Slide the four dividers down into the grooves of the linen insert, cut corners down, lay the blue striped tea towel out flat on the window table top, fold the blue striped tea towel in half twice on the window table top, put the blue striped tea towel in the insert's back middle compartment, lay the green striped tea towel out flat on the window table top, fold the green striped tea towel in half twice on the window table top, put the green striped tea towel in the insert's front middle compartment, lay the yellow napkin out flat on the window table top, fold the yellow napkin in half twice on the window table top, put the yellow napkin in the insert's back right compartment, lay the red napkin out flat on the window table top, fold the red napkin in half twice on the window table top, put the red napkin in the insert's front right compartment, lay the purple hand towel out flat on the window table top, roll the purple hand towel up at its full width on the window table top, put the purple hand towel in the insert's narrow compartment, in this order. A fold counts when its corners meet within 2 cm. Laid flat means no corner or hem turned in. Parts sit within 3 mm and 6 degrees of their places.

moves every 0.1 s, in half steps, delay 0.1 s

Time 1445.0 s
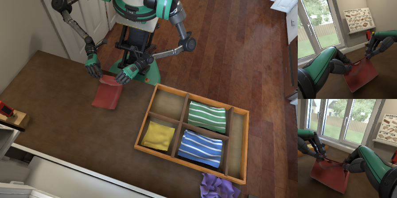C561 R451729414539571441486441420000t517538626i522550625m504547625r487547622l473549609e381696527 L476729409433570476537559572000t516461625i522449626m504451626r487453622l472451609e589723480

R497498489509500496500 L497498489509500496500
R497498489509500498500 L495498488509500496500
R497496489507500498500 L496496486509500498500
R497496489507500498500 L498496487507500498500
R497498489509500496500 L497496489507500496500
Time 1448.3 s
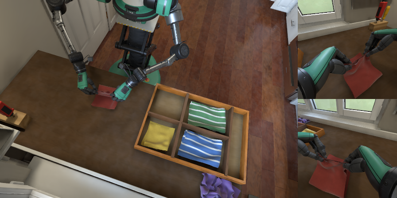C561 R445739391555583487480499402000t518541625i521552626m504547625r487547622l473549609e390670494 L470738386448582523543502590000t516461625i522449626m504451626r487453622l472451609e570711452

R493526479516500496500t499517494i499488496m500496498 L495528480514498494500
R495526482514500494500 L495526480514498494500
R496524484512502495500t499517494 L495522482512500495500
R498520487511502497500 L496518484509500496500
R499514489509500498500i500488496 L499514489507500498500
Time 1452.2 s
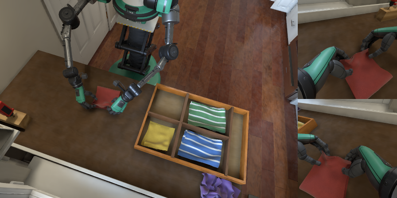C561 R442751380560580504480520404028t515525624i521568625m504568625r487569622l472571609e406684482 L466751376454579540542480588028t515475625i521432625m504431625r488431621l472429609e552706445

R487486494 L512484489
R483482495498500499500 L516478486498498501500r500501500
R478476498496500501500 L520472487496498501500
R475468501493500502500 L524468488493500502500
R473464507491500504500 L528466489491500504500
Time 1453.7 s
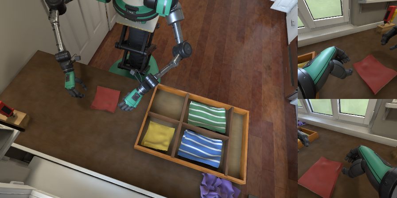C561 R429732387553583483480493402028t515525624i521568625m504568625r487569622l472571609e387672498 L485732372447583518542507590028t515475625i521432625m504431625r488431622l472429609e575707450

L504496501
hold
hold
hold
hold
R504502499501500504500t500503500i500498500m500497500r500497500l500497500
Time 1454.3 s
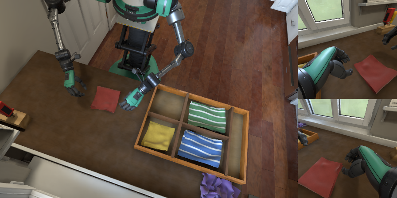C561 R429731388553583481480491402028t515525624i521568625m504568625r487569622l472571609e386672500 L486731372446583516542510590028t515475625i521432625m504431625r488431622l472429609e577706451

R509506496504500509500t500505500i500495500m500495500r500495500l500495500
R514508494506502516500t500505500m500495500r500495500l500495500
R517512492507502519500t500504500i500495500m500496500r500496500l500496500e521470471
R524514490508502523500t500506498i500497499m500498499l500497500
R526516489509504526500t500501500i500498500m500499500
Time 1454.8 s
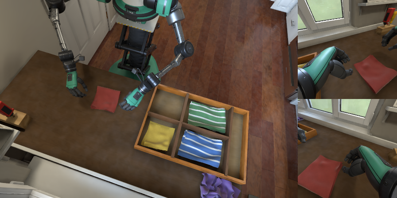C561 R431734387545588484480493402017t515531624i521563625m504563625r487563622l472566609e389668496 L486731372446583516542510590028t515475625i521432625m504431625r488431622l472429609e577706451

R527516487509504527500t500504499i500498500m500499500
R527516487511504528500t501510497i500495498m500497499
R525518486511504528500t500499500i500501500m501500500
R525522486511502528500m500501501
R524528488509502527500
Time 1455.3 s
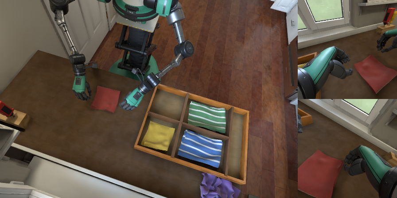C561 R437739384522597492478497403005t516539622i521558624m504560624r487562622l472564609e398664485 L486731372446583516542510590028t515475625i521432625m504431625r488431622l472429609e577706451

R523534492509502527500
R519540493508502523500t500499501e549508466
R514540494505500518500e543512473
R507538496503500511500
R502530499
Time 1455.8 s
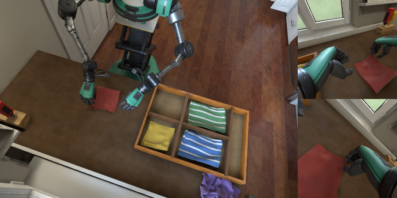C561 R441748382501600499477499403014t515532624i521561625m504562626r487562622l472564609e411666477 L486731372446583516542510590028t515475625i521432625m504431625r488431622l472429609e577707451

R500524500
R500516500
R501508498
hold
hold
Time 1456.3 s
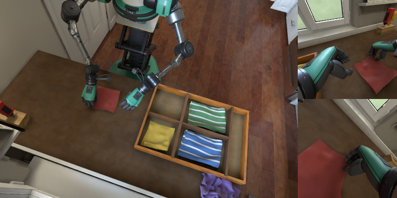C561 R441754381499600499477499403014t515532625i521562625m504562626r487562622l472564609e413669476 L486731372446583516542510590028t515475625i521432625m504431625r488431622l472429609e577707451

hold
hold
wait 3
R499500502
R499502502
R500504500
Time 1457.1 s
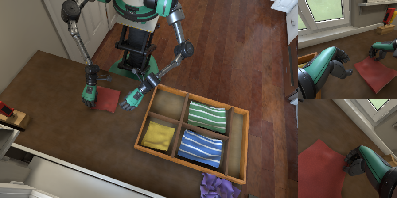C561 R441754381499600499477499403014t515532625i521562625m504562626r487562622l472564609e413669476 L486731372446583516542510590028t515475625i521432625m504431625r488431622l472429609e577707451

hold
R500502500
R500502500
R499504502
hold
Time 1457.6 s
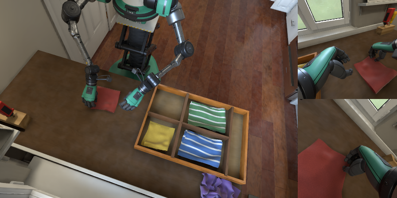C561 R441755381499600499477499403014t515532625i521561625m504561626r487562622l472564609e413670475 L486731372446583516542510590028t515475625i521432625m504431625r488431622l472429609e577707451

hold
hold
R500480500m500500499
R500462500
R500466500
hold
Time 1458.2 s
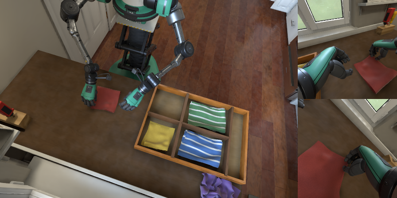C561 R441750381499600499477499403014t515532625i521562625m504561625r487562622l472564609e412668476 L486731372446583516542510590028t515475625i521432625m504431625r488431622l472429609e577707451

Rm500500501
hold
R498498499
R493492504497498495500
R485482508494498490500
R477474514492496483500
R474468520490496478500
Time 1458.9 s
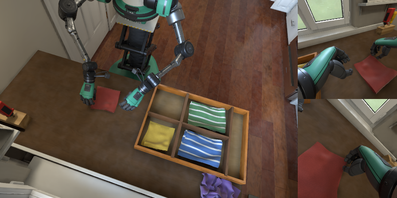C561 R440748382503600498478498402014t515532625i521562625m504561626r487562622l472564609e409667478 L487731372446583516542510590028t515475625i521432625m504431625r488431622l472429609e577707451

R471466521488496478500e442484544
R474464520488496478500
R474464520490494478500
R474464520490494478500
R479472517491496481500
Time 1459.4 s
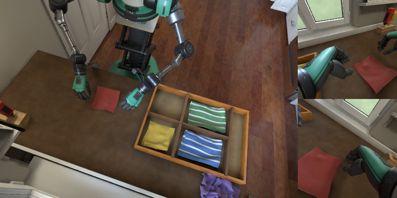C561 R434739386521597488481492402014t515532625i521562625m504561626r487562622l472564609e395664489 L486731372446583516542510590028t515475625i521432625m504431625r488431622l472429609e577707451

R484482512494498486500
R492492506
hold
hold
hold
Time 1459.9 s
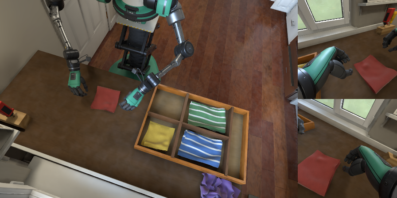C561 R431735389531594484482489402014t515532625i521562625m504561626r487562622l472564609e389664495 L486731372446583516542510590028t515475625i521432625m504431625r488431622l472429609e577707451

hold
hold
R501500502
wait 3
R500500500e499510502
Re493532509
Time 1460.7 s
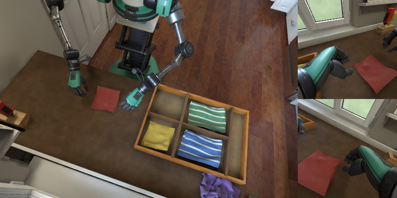C561 R431735389531594484482489402014t515532625i521562625m504561626r487562622l472564609e389664495 L486731372446583516542510590028t515475625i521432625m504431625r488431622l472429609e577707451

Re492548514
R499502502e492558514
Re496556513
Re499558512
Re502556513
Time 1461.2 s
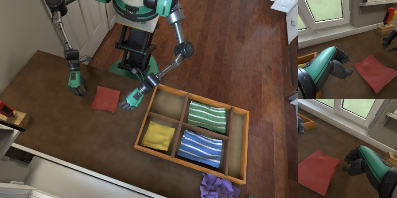C561 R431735389531594484482489402014t515532625i521562625m504561626r487562622l472564609e388675498 L486731372446583516542510590028t515475625i521432625m504431625r488431622l472429609e577707451

Re507556510
Re512556510
Re516556509
Re518556509
Re523556507
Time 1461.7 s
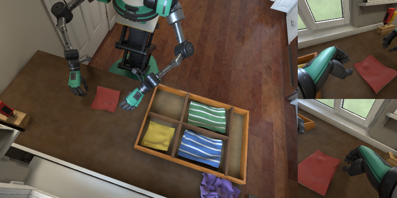C561 R431735389531594484482489402014t515532625i521562625m504561626r487562622l472564609e390690501 L486731372446583516542510590028t515475625i521432625m504431625r488431622l472429609e577706451

Re527556506
Re532556505
Re536556504
Re537550502
R500500500
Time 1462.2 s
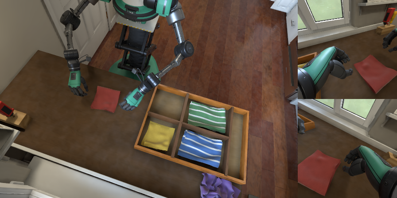C561 R431735389531594484482489402014t515532625i521562625m504561626r487562622l472564609e397704502 L486731372446583516542510590028t515475625i521432625m504431625r488431622l472429609e577706451

hold
hold
R497496512496498501500t500499500i500501501m500501500r500501500l500502500 L492502506500498494500t500501500i500498500m500499500r500499500l500498500
R495492524491496504500t500493500i500507501m500507500r500507500l500507500 L482504512499496489500t500507500i500493500m500493500r500493500l500493500
R495490540486494506500t500487500i500512500m500512500r500512500l500512500 L470506517496494484500t500512500i500488500m500488500r500489500l500488500
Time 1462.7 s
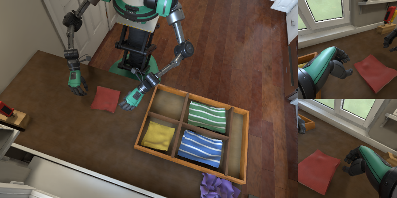C561 R431735390531593482483487402016t515532625i521563626m504562626r487563622l472565609e399707503 L486731373448584516541509591030t515476625i521431625m504431625r488430622l472428609e577706451

R494488550481492507500t500484500i500516500m500513500r500511500l500514500 L462508523495490480500t500516500i500484500m500484500r500484500l500484500
R492488558479490509500t500483500i500516500m500514500r500515500l500515500 L455510527494488476500t500517500i500483500m500483500r500483500l500487499
R493486562477490508500m500512500r500512500 L448512529493488473500t500518500i500483500m500483500r500484500l500488497
R494486567474490509500i500505499l500506499 L446512528492488471500t501516500i500485500m500483500r500483500l500488495
R495486569474490509500 L444514530492486471500t500514498i500490499m500486500r500486500l500489495
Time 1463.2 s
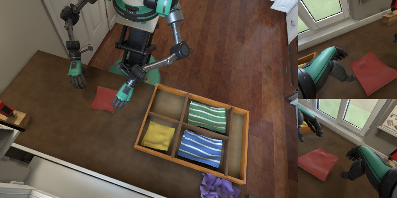C561 R429731403526591467492468406058t515510625i521584626m504583626r487583622l472586609e391709520 L475734379465593507534506594081t515501625i521404626m504405625r487405622l473407608e570707448

R496488572473490509500l500501500 L444514530494486471500i500493498l500493496
R498492572473490509500 L447516533496488472500l499495497
R505502570471494508500 L456514529494490476500
R511510565471496508500 L464512523495492482500
R516518561469498506500 L472514517498492485500
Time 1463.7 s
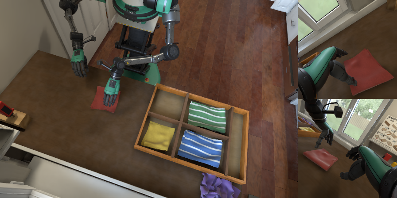C561 R429729421521582446502445417061t515509625i521584625m504585626r487585622l472587609e386707544 L463738386487599499525504597096t515512623i521399626m504394625r487394622l473399604e554707445

R519520557469502506500 L477514516499494487500
R517524557467504505500 L482516513499494489500
R517524559467504505500 L484516512498496491500
R518526561470504504500 L485518510498496491500
R522526562470504504500 L488520507500496494500e482496499
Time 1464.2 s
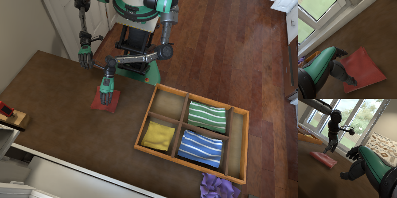C561 R434734437516562424505422437061t515509625i521584625m504585626r487585622l472587609e408720572 L458743389498600498520503598096t515512623i521399626m504394625r487394622l472399604e543706446

R522530562468506503500 L493524504499498496500
R522532560468506501500 L497526503
R520528554473504501500 L499524504
R518524545479504500500 L500518500
R512518530485504500500 L501514498
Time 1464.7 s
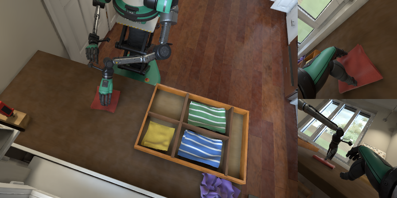C561 R439739450512543410505410457061t515509625i521584625m504585626r487585622l472587609e430723584 L457749390500600497519503598096t515512623i521399626m504394625r487394622l472399604e542707446

R509514519490502499500 L500510500
R506508510
R503504505498500499500
R500500500 L500500500
hold
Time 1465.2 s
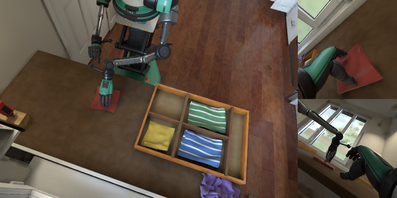C561 R440741454511537408504407463061t515509625i521584625m504585626r487585622l472587609e437722587 L457750390500600497519502598096t515512623i521399626m504394625r487394622l472399604e542708447

hold
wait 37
L498512499
L498524499502498501500
L500520500
L500506500
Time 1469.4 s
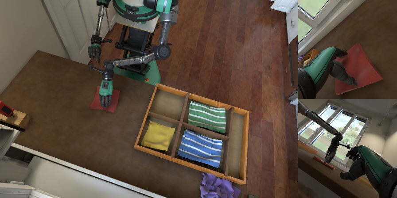C561 R440741454511537408504407463061t515509625i521584625m504585626r487585622l472587609e437722587 L456753390500600498518502598096t515512623i521399626m504394625r487394622l472399604e541708447

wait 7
L500500500
L500502500
L500504500
L500506500
L500506500
